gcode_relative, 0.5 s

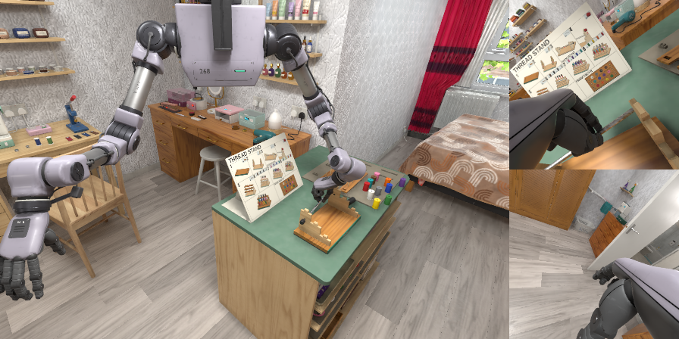R 592 -425 1009, 0 0 -100, 100 0 0, 96, tips 15 -12 123, 26 105 124, 5 106 125, -16 106 122, -40 102 103. L 161 404 832, 1 0 -100, 69 73 0, 3, tips 15 -37 124, 21 -55 126, 5 -55 125, -12 -42 56, -28 -40 51. Base. Camera 1052 -20 1510, -86 12 -49, 13 99 2

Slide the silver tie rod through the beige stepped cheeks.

T2 G91 G1 X19.8 Y1.3 Z0.4 A0.0 B0.1 C-6.1 S0.0
